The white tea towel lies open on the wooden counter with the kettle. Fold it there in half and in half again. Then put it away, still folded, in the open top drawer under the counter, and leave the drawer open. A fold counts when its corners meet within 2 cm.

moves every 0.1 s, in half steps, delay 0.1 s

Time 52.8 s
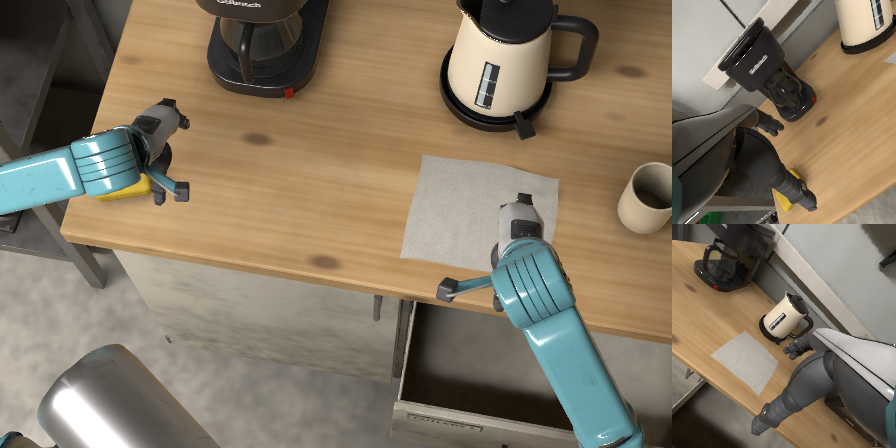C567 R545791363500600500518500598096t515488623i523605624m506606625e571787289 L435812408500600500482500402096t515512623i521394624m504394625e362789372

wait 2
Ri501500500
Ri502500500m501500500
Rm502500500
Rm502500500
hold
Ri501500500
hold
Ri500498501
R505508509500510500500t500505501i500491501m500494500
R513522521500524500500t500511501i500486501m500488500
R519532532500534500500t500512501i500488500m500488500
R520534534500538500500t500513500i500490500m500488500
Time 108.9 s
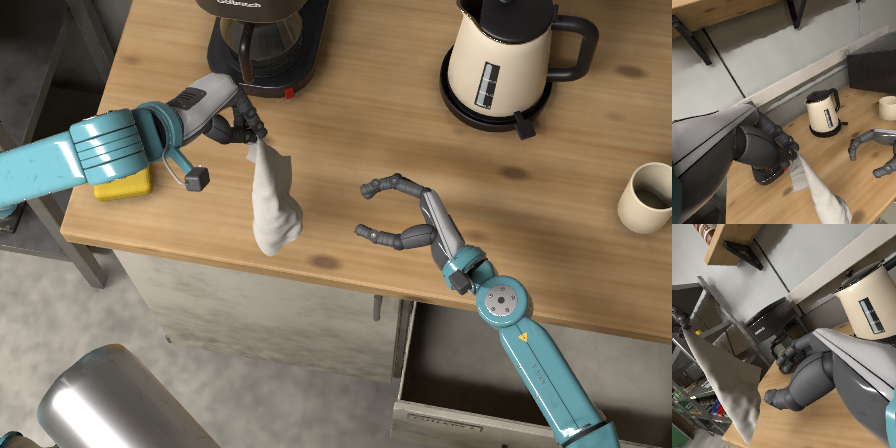C567 R503812388403516518517492598040t515520625i524574625m507575625e572810289 L467772397540592502463518409000t518454624i527448626m505461620e378773369

R490504498498496504500e498514506 L496500498503538503500
R489504500497498503500e498512506 L496500498501538503500
R489502500497498503500 L494500498502538501500
R490502498498498504500 L494498498502538501500
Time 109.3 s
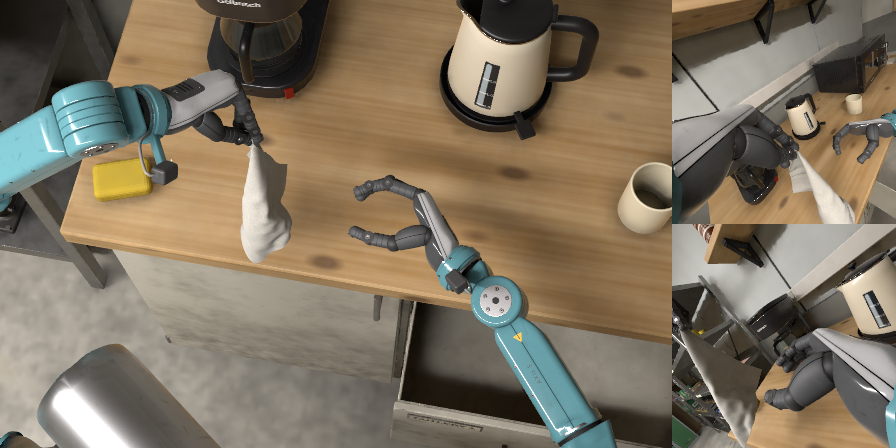C567 R501813388402514515515495599040t515520625i524574625m507575625e572812290 L466772396538592493439519423000t518454624i527448626m505461620e376777370

R490502498498498504500 L494500498502538501500
R490502498498498504500 L496502498501538503500
R489502500498496504500 L496502498503538503500
R489502500e497512507 L497500497504538502500
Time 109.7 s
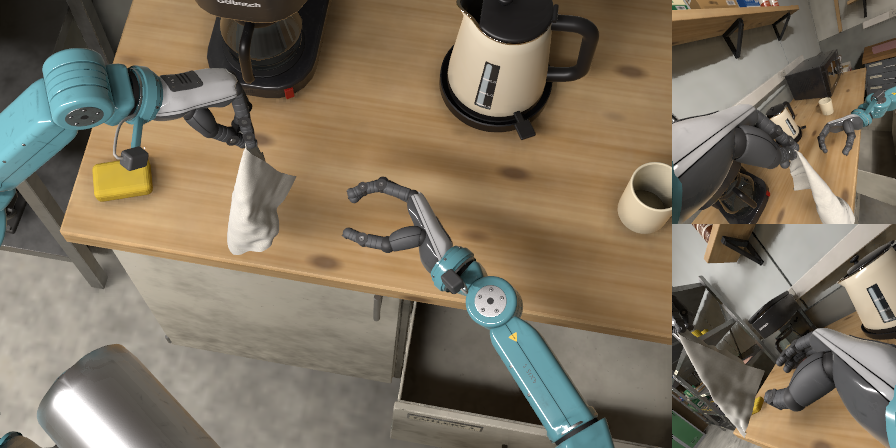C567 R499813387402512513513496599040t515520625i524574625m507575625e572813290 L464772395534593484420519443000t518454624i527448626m505461620e377780372

R489502500497498501500e498514506 L497500497502538501500
R490502498497498503500e498512504 L497500497501538503500
R490502498498498504500 L496500498503538503500
R490502498498496504500 L497498497504538502500
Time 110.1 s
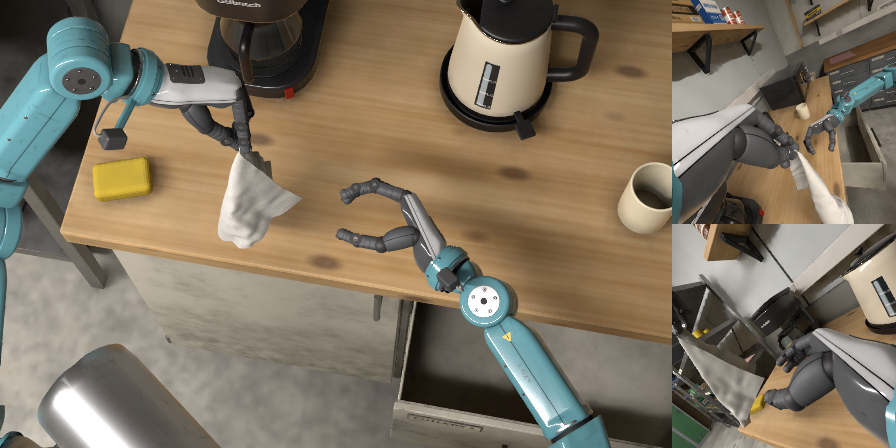C567 R497814387401510511511498599040t515520625i524574625m507575625e571815292 L463772395527594478408519467000t518454624i527448626m505462620e383781372

R490502498498496504500 L495500496504538502500
R489502500498498504500 L494500498503538503500
R489502500498498504500e496512505 L496500498501534503500
Re497510503 L499500497501522503500
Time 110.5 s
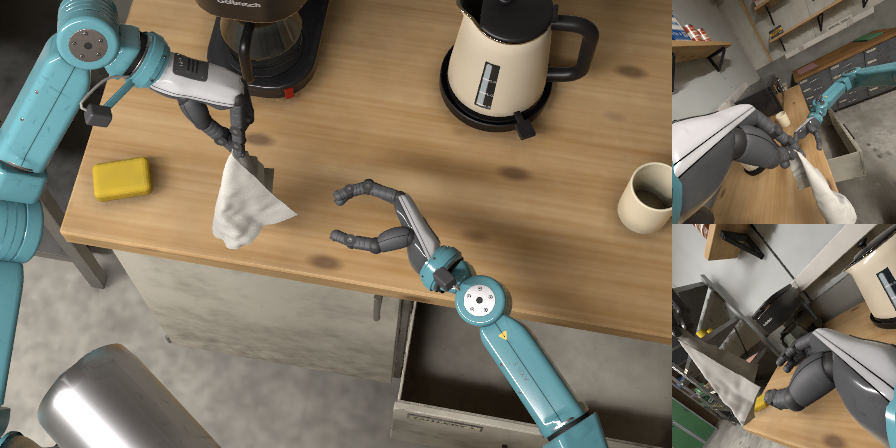C567 R494814387401507509509499600040t515520625i524574625m507575625e571817293 L462772394519594473402518494000t518454624i527448626m505462620e390778370

R498502499
hold
hold
hold
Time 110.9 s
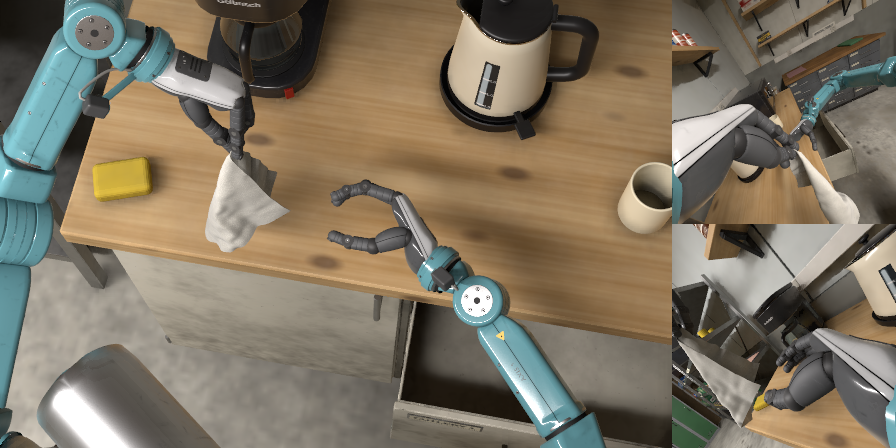C567 R494814387401507509509500600040t515520625i524574625m507575625e570818293 L462772394516595472401517500000t518453623i527447627m505462620e394775368

Li492517493
hold
hold
Lt504480490i497519492
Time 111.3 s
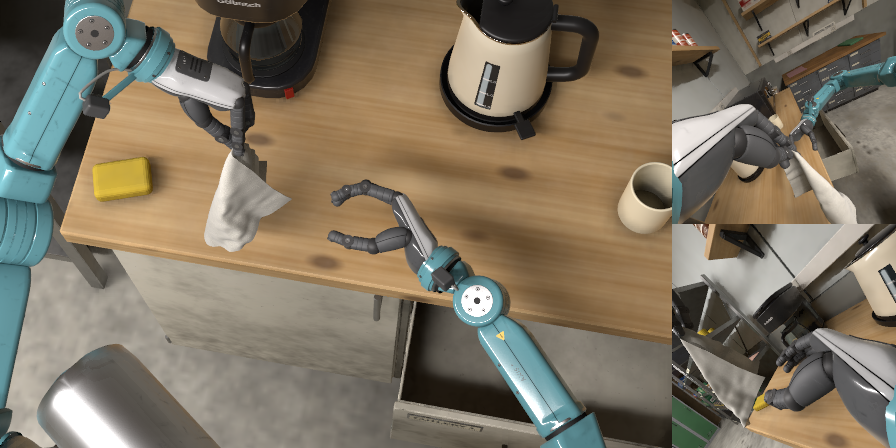C567 R494814387401507509509500600040t515520625i524574625m507575625e570818293 L462772394516595472401517500000t513451622i522446627m505462619e394775368

Lm500501500
hold
Li494517493
hold
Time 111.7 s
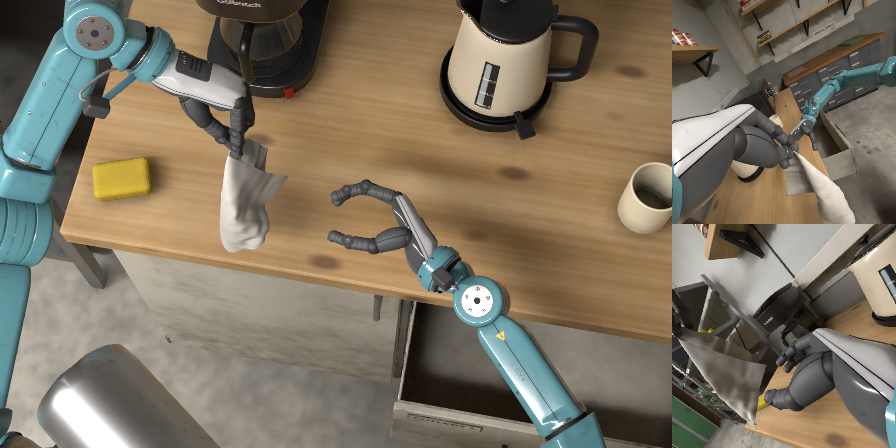C567 R494814387401507509509500600040t515520625i524574625m507575625e570818293 L462772394516595472401517500000t515450623i526448626m505462619e394775368

hold
hold
hold
hold
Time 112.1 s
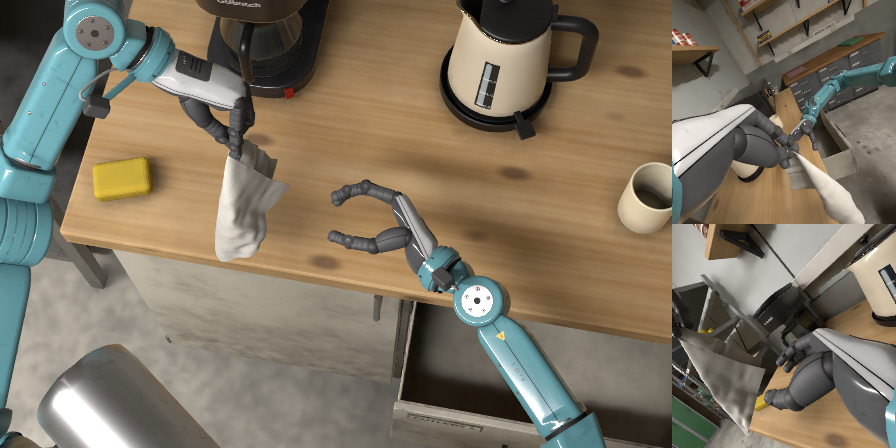C567 R494814387401507509509500600040t515520625i524574625m507575625e570818293 L462772394516595472401517500000t515450623i526449626m505462619e394775368

hold
hold
hold
hold
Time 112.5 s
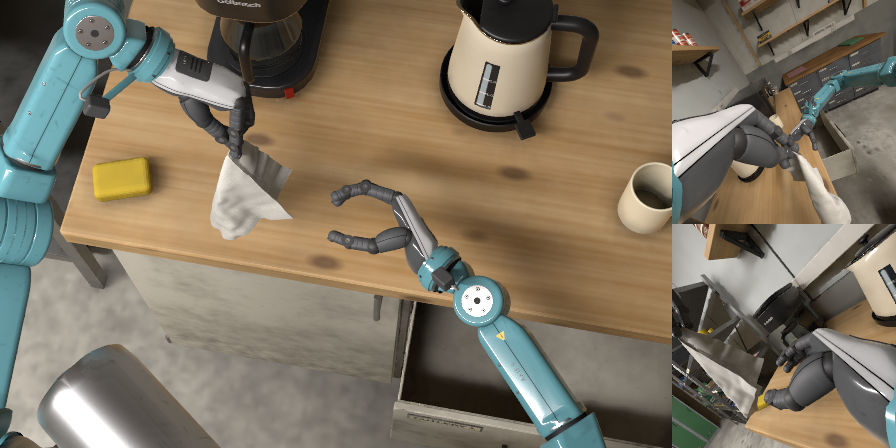C567 R494814387401507509509500600040t515520625i524574625m507575625e570818293 L462772394516595472401517500000t515450623i526449626m505462619e394775368

hold
hold
hold
hold
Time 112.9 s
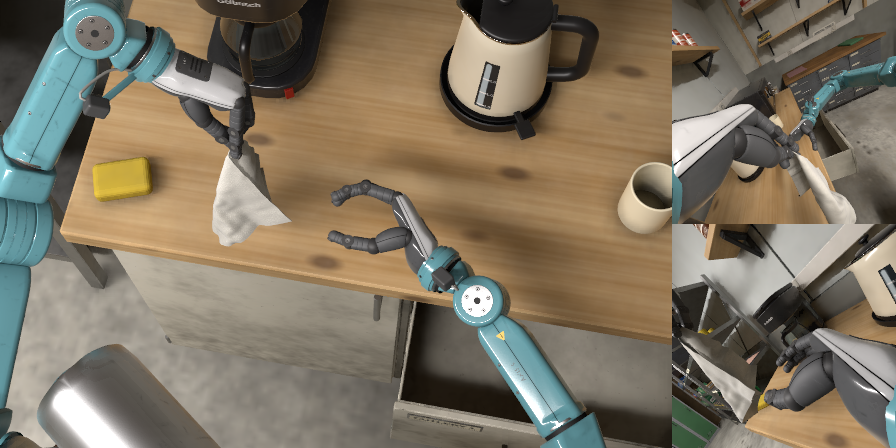C567 R494814387401507509509500600040t515520625i524574625m507575625e570818293 L462772394516595472401517500000t515450623i526449626m505462619e394775368

hold
hold
hold
hold
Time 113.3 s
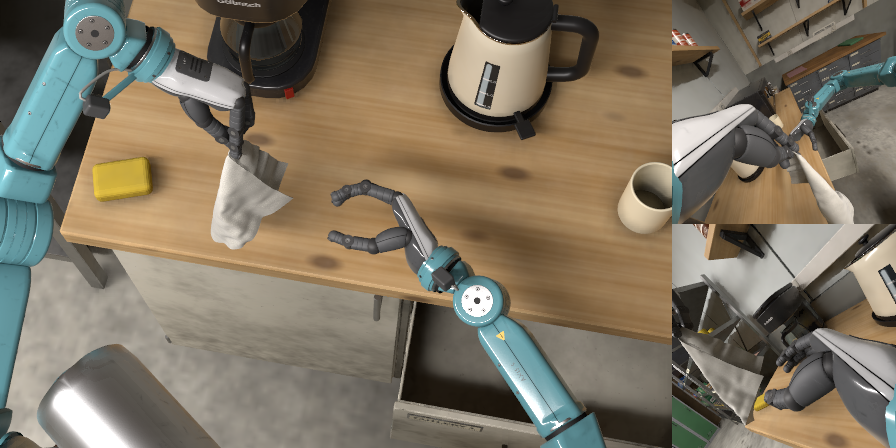C567 R494814387401507509509500600040t515520625i524574625m507575625e570818293 L462772393516595472401517500000t515450623i526449626m505462619e394775368

hold
hold
hold
hold
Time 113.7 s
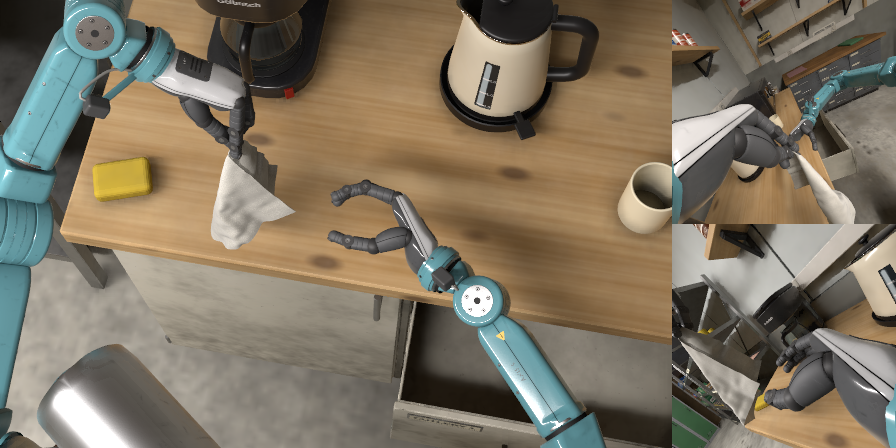C567 R494814387401507509509500600040t515520625i524574625m507575625e570818293 L462772393516595472401517500000t515450623i526449626m505462619e394775368

hold
hold
hold
hold
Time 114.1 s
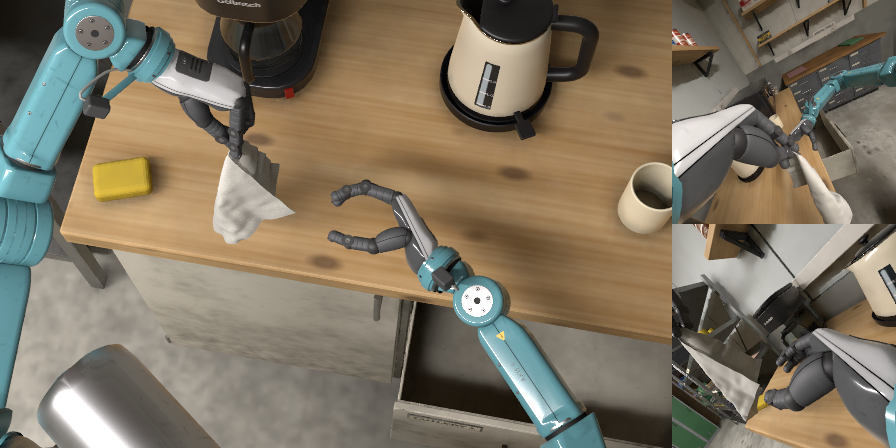C567 R494814387401507509509500600040t515520625i524574625m507575625e570818293 L462772394516595472401517500000t515450623i526449626m505462619e394775368

hold
hold
hold
hold
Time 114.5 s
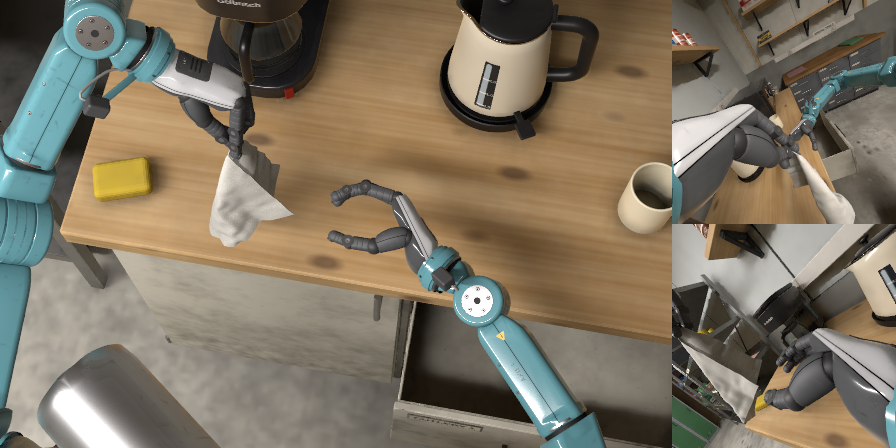C567 R494814387401507509509500600040t515520625i524574625m507575625e570818293 L462772394516595472401517500000t515450623i526449626m505462619e394775368

hold
hold
hold
hold
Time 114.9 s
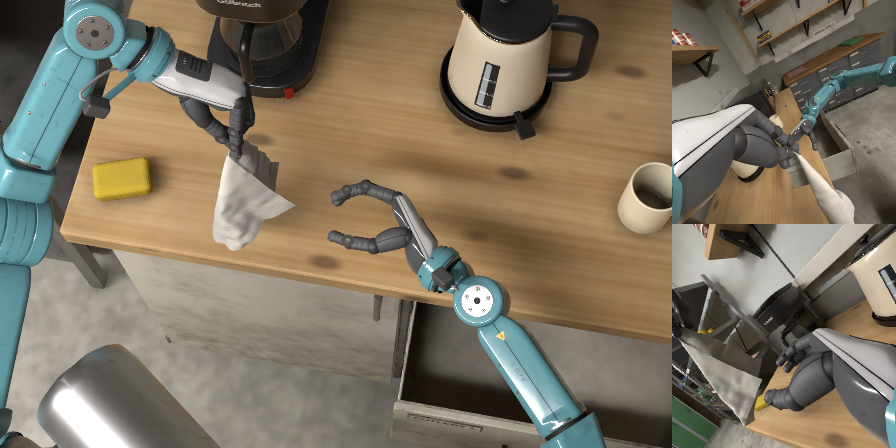C567 R494814387401507509509500600040t515520625i524574625m507575625e570818293 L462772394516595472401517500000t515450623i526449626m505462619e394775368

hold
hold
hold
hold
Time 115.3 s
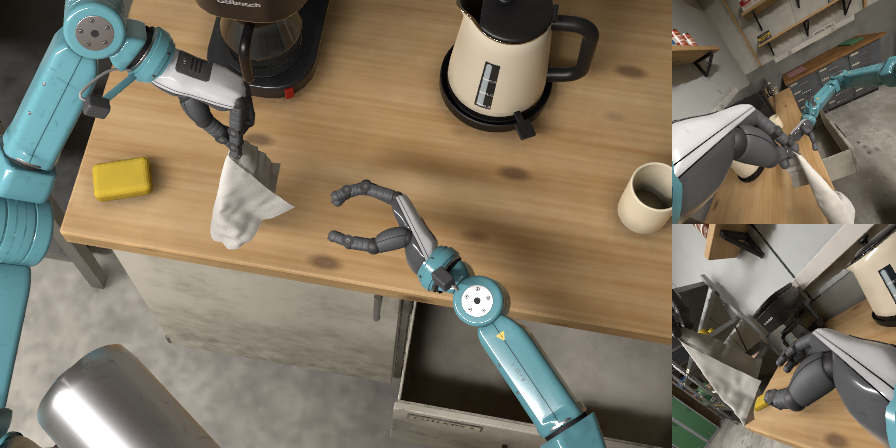C567 R494814387401507509509500600040t515520625i524574625m507575625e570818293 L462772394516595472401517500000t515450623i526449626m505462619e394775368

hold
hold
hold
hold
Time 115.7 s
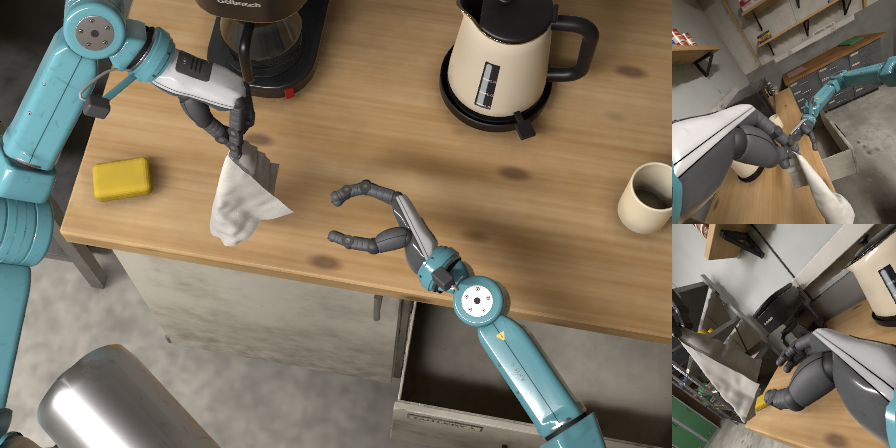C567 R494814387401507509509500600040t515520625i524574625m507575625e570818293 L462772394516595472401517500000t515450623i526449626m505462619e394775368

hold
hold
hold
hold
hold
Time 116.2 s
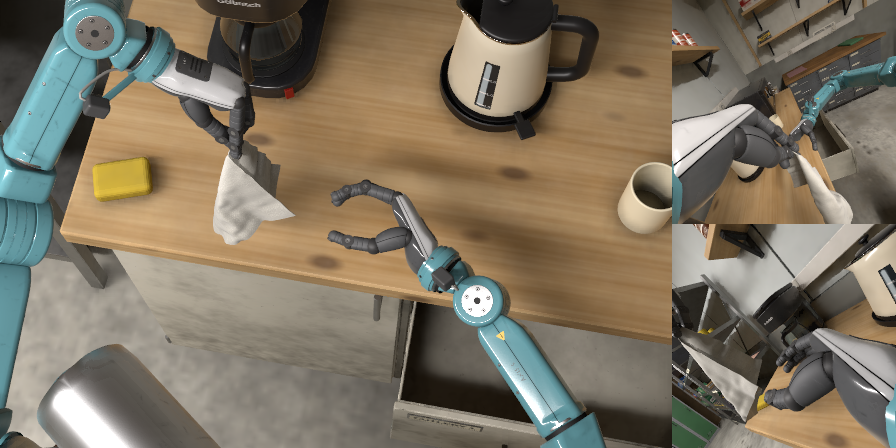C567 R494814387401507509509500600040t515520625i524574625m507575625e570818293 L462772394516595472401517500000t515450623i526449626m505462619e394775368

hold
hold
hold
hold
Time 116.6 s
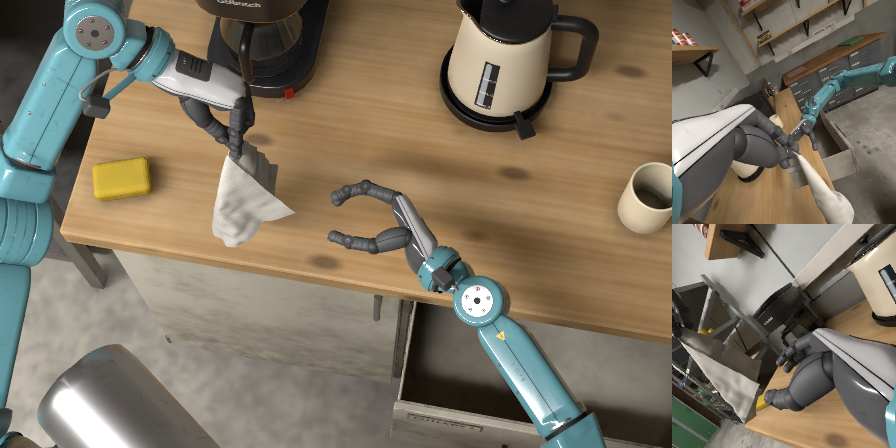C567 R494814387401507509509500600040t515520625i524574625m507575625e570818293 L462772394516595472401517500000t515450623i526449626m505462619e394775368

hold
hold
hold
hold
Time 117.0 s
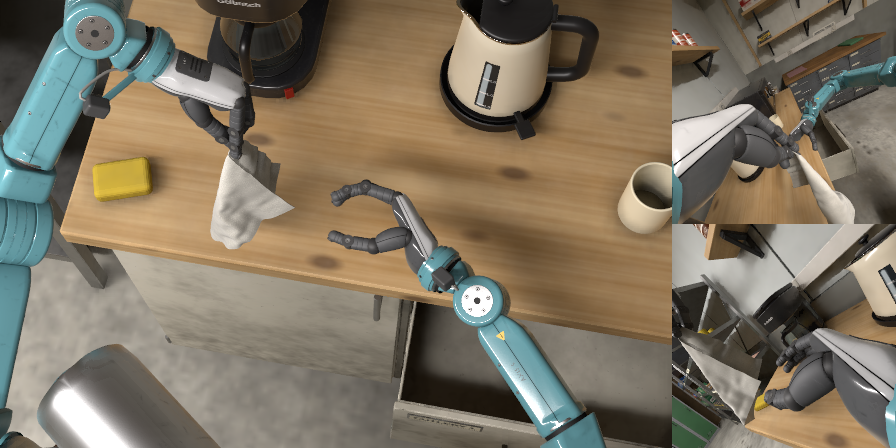C567 R494814387401507509509500600040t515520625i524574625m507575625e570818293 L462772394516595472401517500000t515450623i526449626m505462619e394775368

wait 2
R497500501t500503500i500499500m500499500
R483500504499498502500t500505500i500495500m500495500
R466498508498496504500e492516525
R457498510500494504500t500501500i500498500m500498500
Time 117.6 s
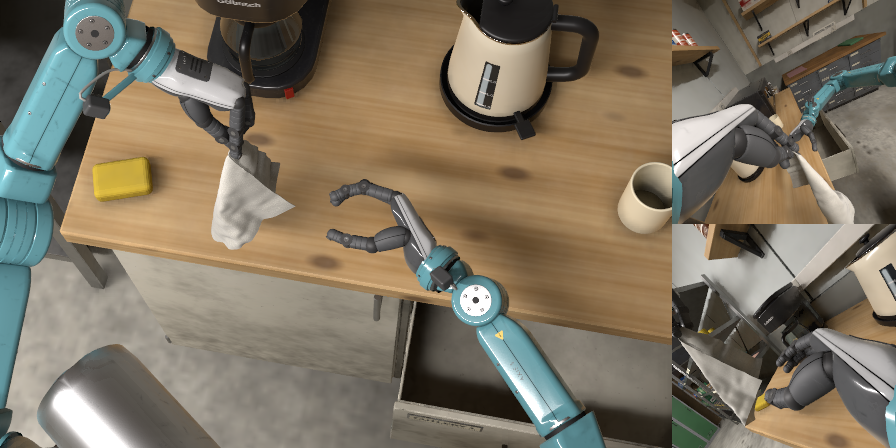C567 R493814387401506508508500600036t515522625i524573625m507573625e570818294 L462772393516595472401517500000t515450623i526449626m505462619e394775368

R457498510500494504500t500508498i500497499m500497499
R459496511500494504500t500501500i500498500m500498500
R459498511500494504500t500506499i500497500m500497500
R459498511500494504500t500497500i500500501m500500501
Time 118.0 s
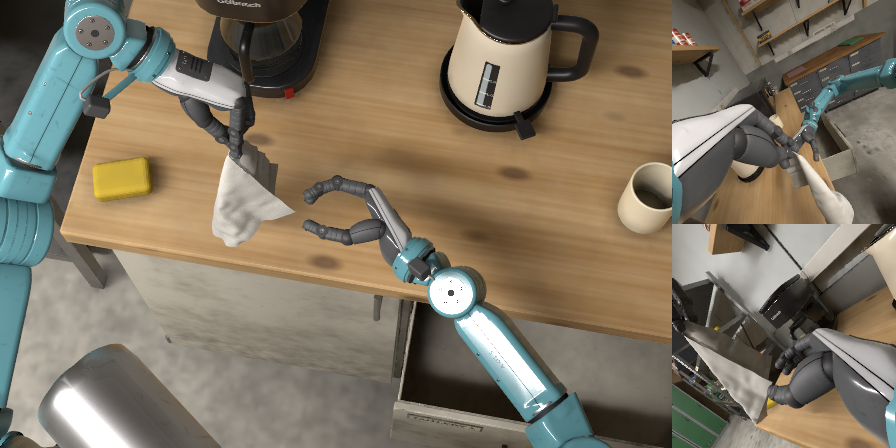C567 R484813389400503504504500600026t515528624i524569625m506569625e567822301 L462772393516595472401517500000t515450623i526449626m505462619e395775368

R461498510500494504500
R475498507
R490500502
hold
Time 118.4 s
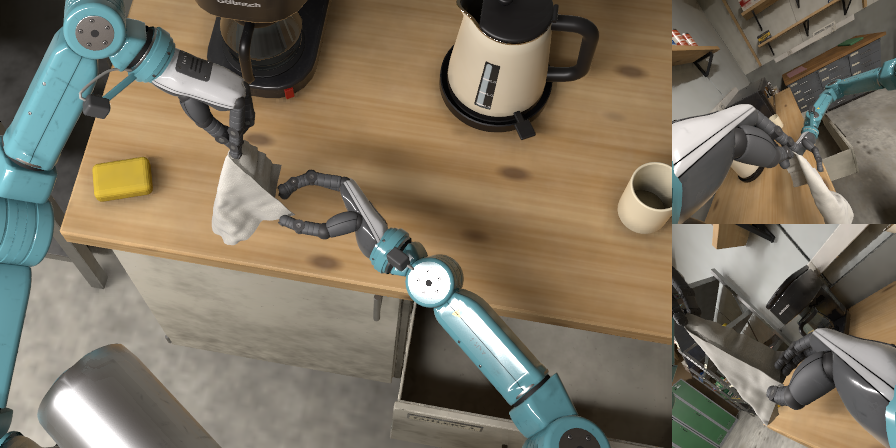C567 R476813391400500500500500600028t515526624i524569626m507568626e565824307 L462772394516595472401517500000t515450623i526449626m505462619e395775368

Ri500500499
hold
hold
hold
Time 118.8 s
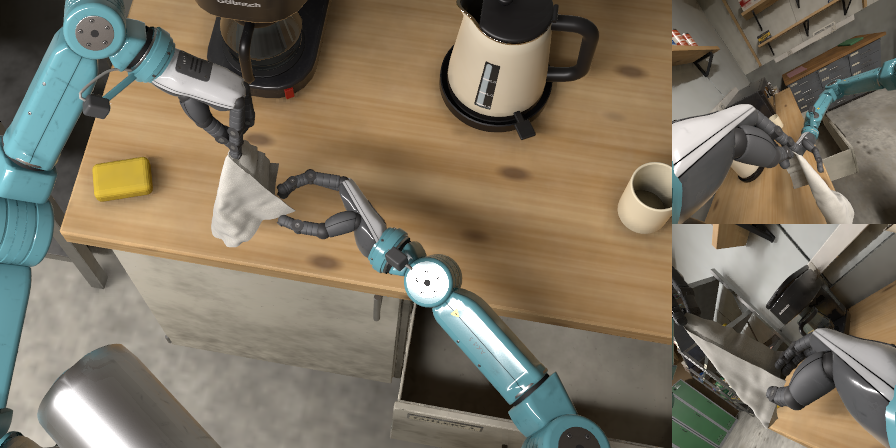C567 R476813391400500500500500600028t515525624i524568625m507568626e565823307 L462772394516595472401517500000t515450623i526449626m505462619e395775368

hold
hold
hold
R492508499m500498499
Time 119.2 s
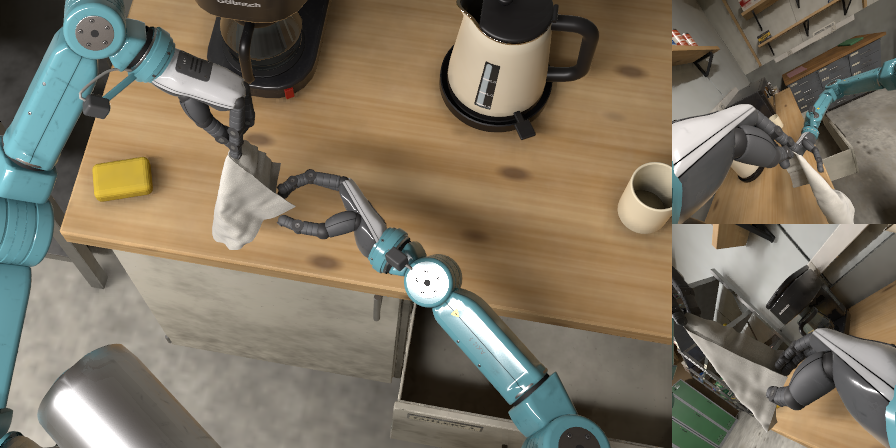C567 R476813391400500500500500600029t515525624i524569625m507568626e565823307 L462772394516595472401517500000t515450623i526449626m505462619e395775368

R485514500t500503500i500496500m500495499
R487512499m500494500
R496504500t500503500
Rt500503500i500496500m500495500
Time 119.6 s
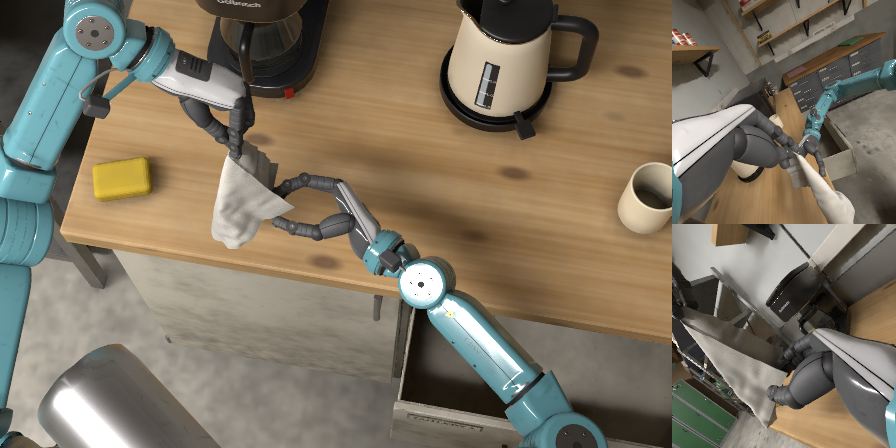C567 R474815391400500500500500600023t515527624i524566625m507564625e564824308 L462772394516595472401517500000t515450623i526449626m505462619e395775368

Rm500495500
Rt500503501i500496501m500495500
Rt500503500i500496500m500495500
Rt500504500i500495500m500495500
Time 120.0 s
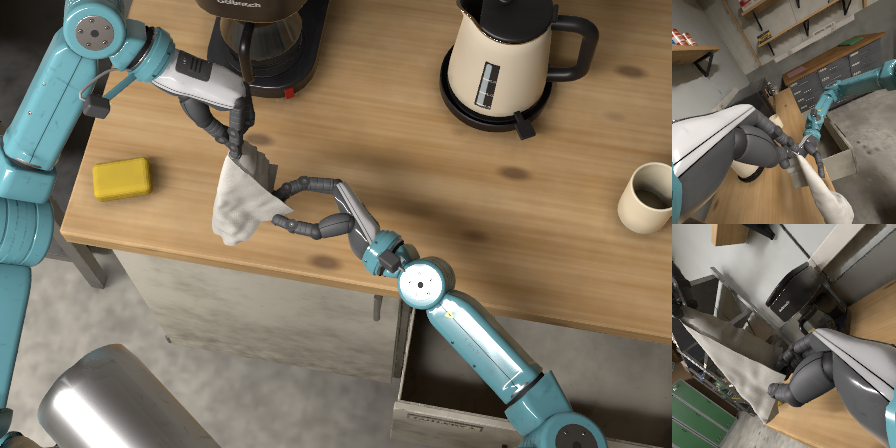C567 R474815391400500500500500600015t516530624i524562625m507558625e564824308 L462772394516595472401517500000t515450623i526449626m505462619e395775368

Rt500505500i500494500m500495500
Ri500495500m500494500
Rt499504500i500494500m500497500
Rt499505500i500495500
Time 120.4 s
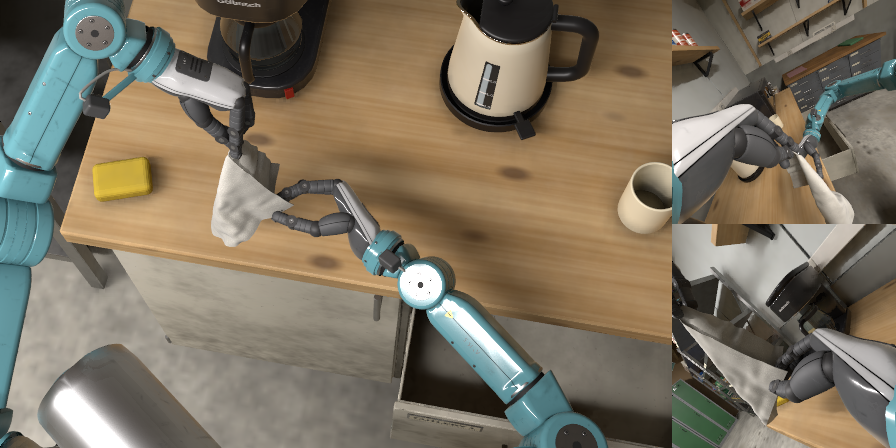C567 R474815391400500500500500600004t516535624i524555626m507552626e564824308 L462772394516595472401517500000t515450622i526449626m505462619e395775368

Rt500505500i500494499m500496500
Rt500505500i500494499
Rt500506500
Ri499498499
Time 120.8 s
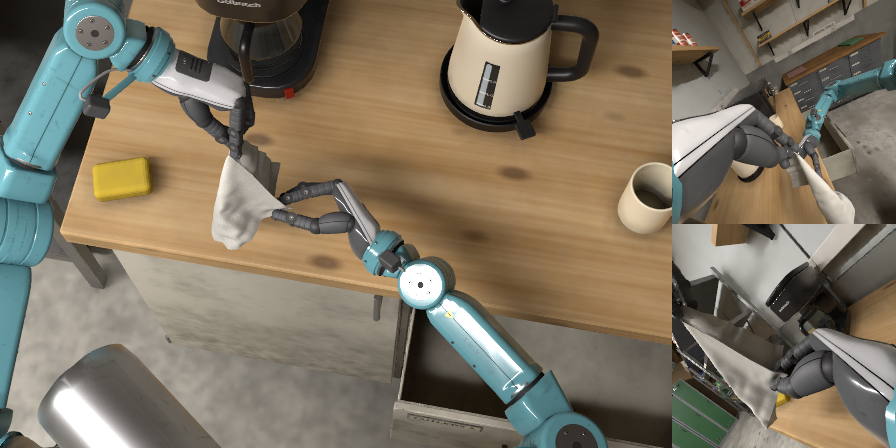C567 R474815391400500500500500600000t515537625i525550626m507550627e564824308 L462772394516595472401517500000t515450622i526449626m505462619e395775368

Rt501512496i498496498m499493496
Rt502519493i497493497m498490494
Rt503524490i497491496m498488493
Rt503524491
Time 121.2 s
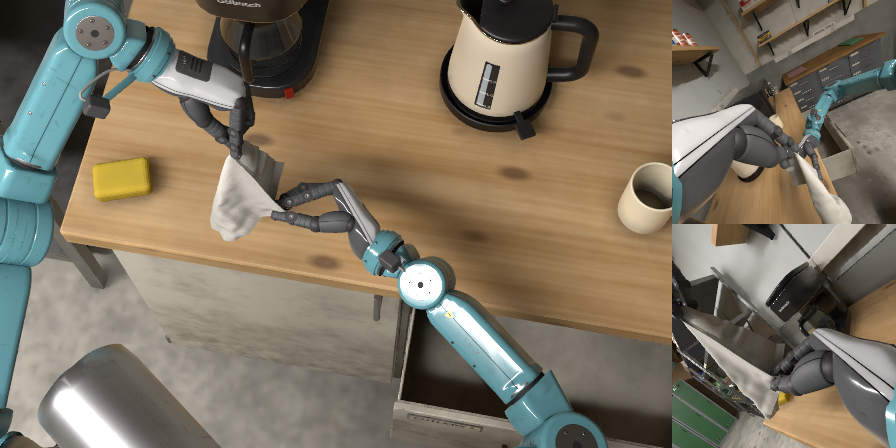C567 R474815391400500500500500600000t514538626i524547625m507549627e564824308 L462772394516595472401517500000t515450622i526449626m505462619e395775368

hold
hold
hold
hold
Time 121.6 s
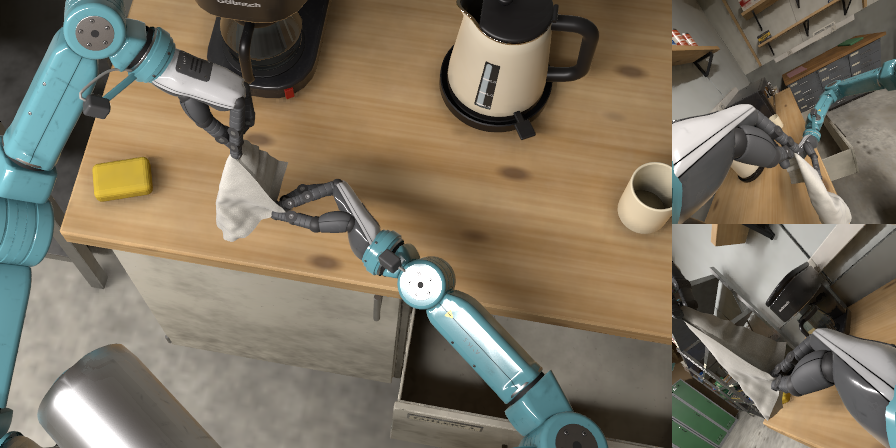C567 R474815391400500500500500600000t513539625i524546624m503548626e564824308 L462772394516595472401517500000t515450622i526449626m505462619e395775368

hold
hold
R517496501499502487500 L497506503500486500500
R534490501500504474500 L496512505499470502500
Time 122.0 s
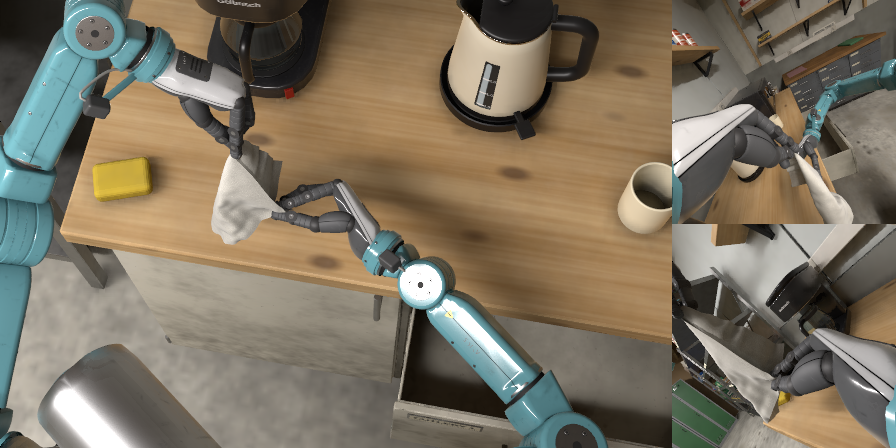C567 R474815391400500500500500600000t514539625i524546624m503547626e564824308 L462772394516595472401517500000t515450622i526449626m505462619e395775368

R541484500500506468500 L492518508499462502500e444530520
R542486498498506467500 L493518506499460502500e445524514
R543484500498506467500 L496518505499462502500e453520509
R541484500498506467500 L496520505499462502500e456514506
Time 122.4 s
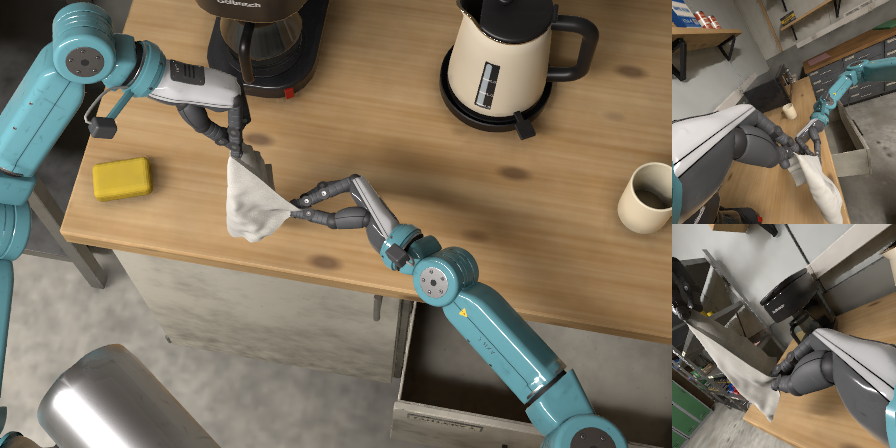C567 R482813391402521503503500600000t514539625i524546624m503547626e568810305 L461775395521595477404516476000t515450622i527449626m505462619e384781372

R539484501498506467500e506448485 L497522507499462502500
R537484500498506467500 L499524508497462503500
R537480500501506466500 L500520506497462501500
R535480499499506465500 L500522504499462502500i493515494
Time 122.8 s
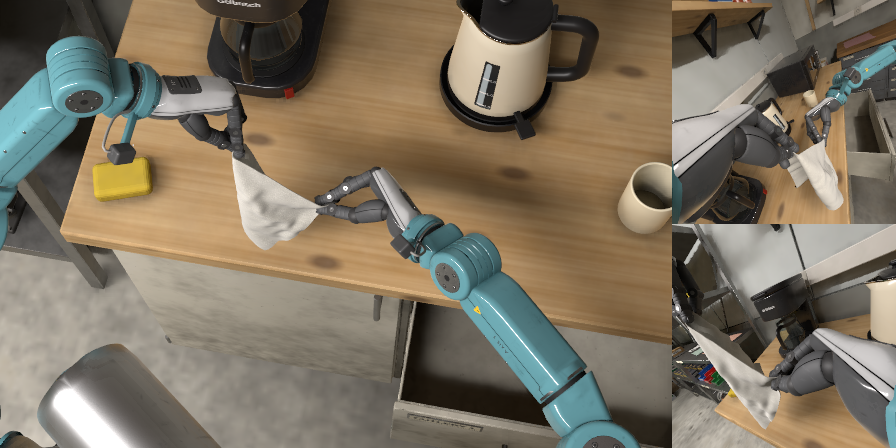C567 R490810391410543507508499600000t514539625i524546624m503547625e569799301 L461779397525595482414514450000t515450622i527449626m505462619e376783373

R534480501498506467500 L502524505501460503500
R532478502498506467500 L504528506498460504500
R530478501498504467500 L507528505498462504500i495516493
R527476503498504467500 L507528505498462504500
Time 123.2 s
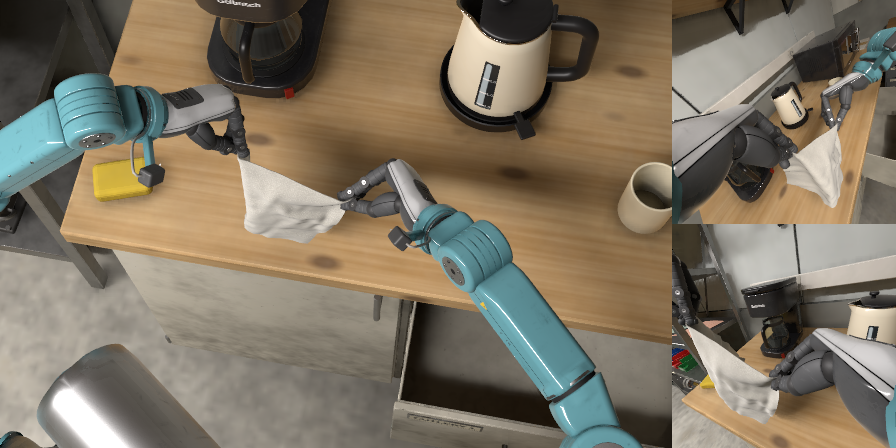C567 R498807391423563511512497599000t514539625i524546624m503547625e569794300 L461784398528596489431512428000t514449622i524448626m505462619e373784372

R525476502498506467500 L507528505499462502500
R523476501500506468500 L509528504499462502500i493512495
R523476501500506468500 L512530503498462504500
R523476503498506467500e487464510 L516532504498462504500
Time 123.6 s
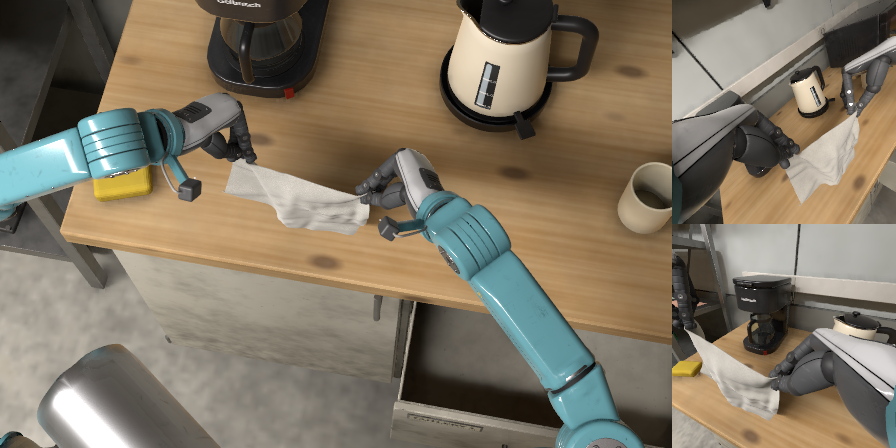C567 R504803391441579513515495599000t514539625i524546624m503547625e568788302 L463790399528596496453510412000t515449622i527452625m505462619e374783372

R520476504498506467500e485460511 L516532504499462502500
R516476502500504468500 L514528503501464503500
R510484502500504478500 L508518501501476503500
hold
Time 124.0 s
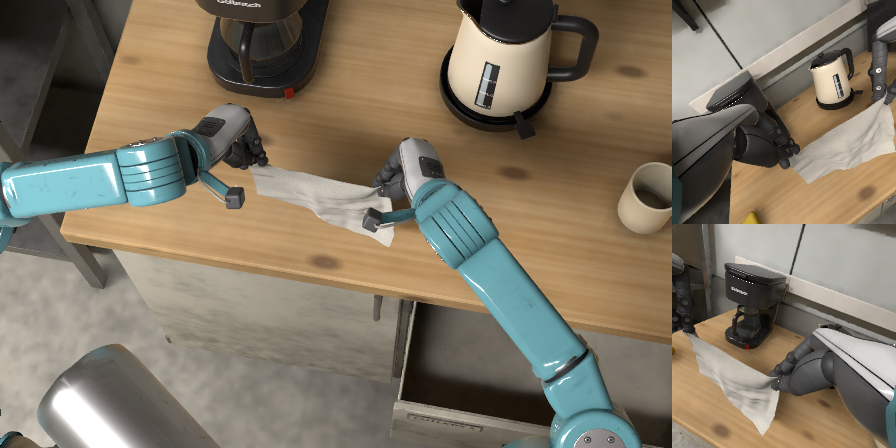C567 R509798392461591515517492598000t514539625i524546624m503546625e565781304 L466797400526596503478509403000t515449622i527452625m505462619e380781372

hold
hold
hold
hold
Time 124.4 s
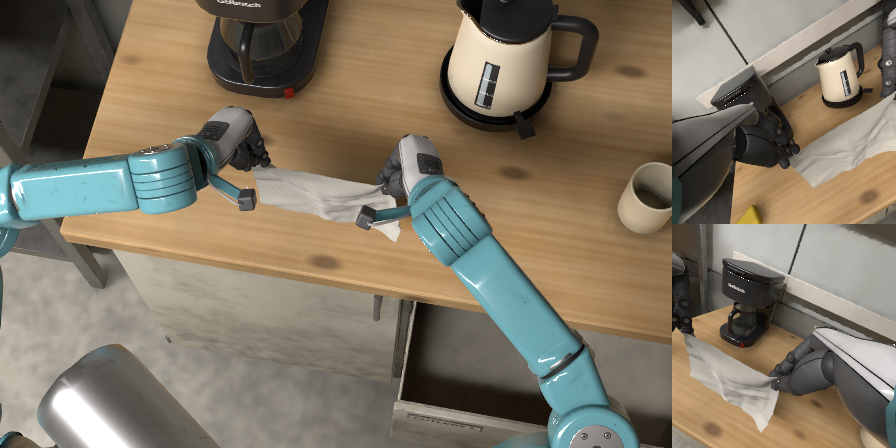C567 R510798392465592515518491598000t514539625i524546624m503546625e564780305 L466798400525597504483509402000t515449622i527452625m505462619e381781372

R500500500 L500500500
hold
hold
hold
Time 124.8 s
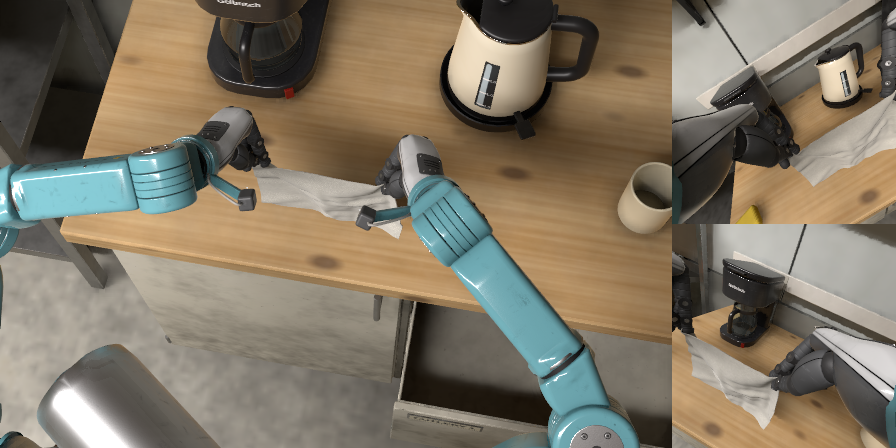C567 R510798392465592515518491598000t514539625i524546624m503546625e564780305 L466798400525597504482509402000t515449622i527452625m505462619e381781372

hold
hold
hold
hold
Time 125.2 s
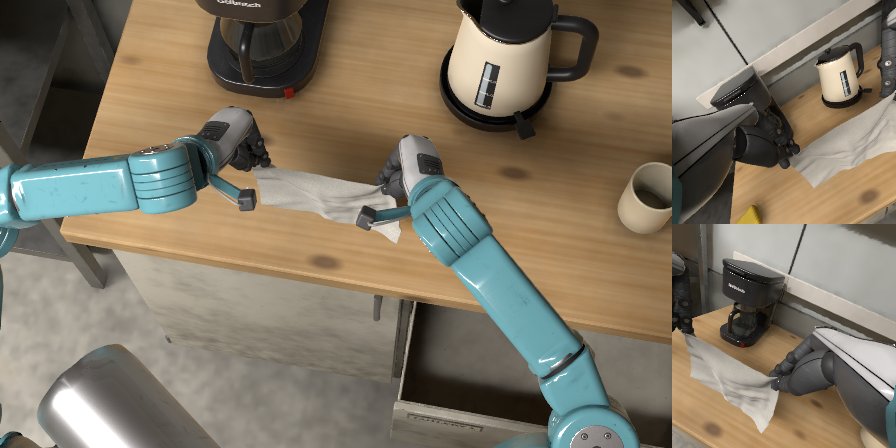C567 R510798392465592515518491598000t514539625i524546624m503546625e564780305 L466798400525597504482509402000t515449622i527452625m505462619e381781372

hold
hold
hold
hold
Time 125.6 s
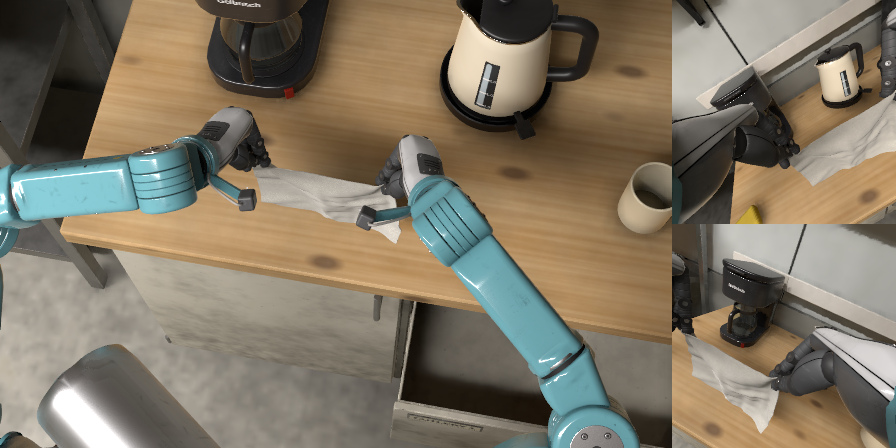C567 R510798392465592515518491598000t514539625i524546624m503546625e564780305 L466798400525597504482509402000t515449622i527452625m505462619e381781372

hold
hold
hold
hold
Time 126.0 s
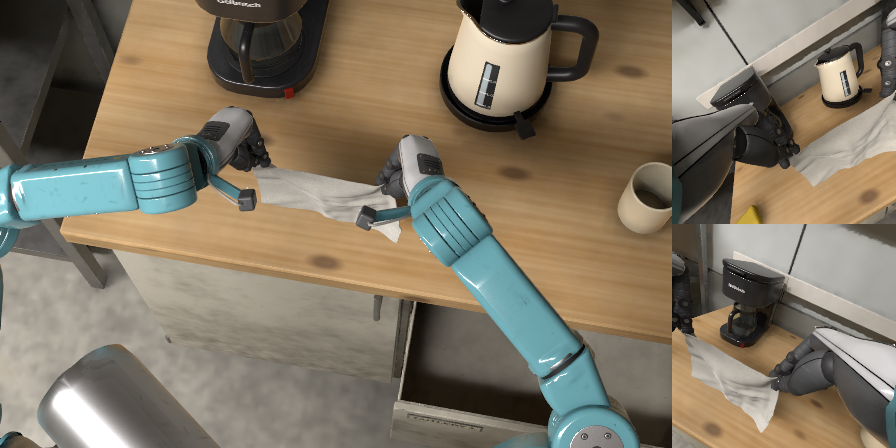C567 R510798392465592515518491598000t514539625i524546624m503546625e564780305 L466798400525597504482509402000t515449622i527452625m505462619e381781372

hold
hold
hold
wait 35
R503510473 L503510471498500499500
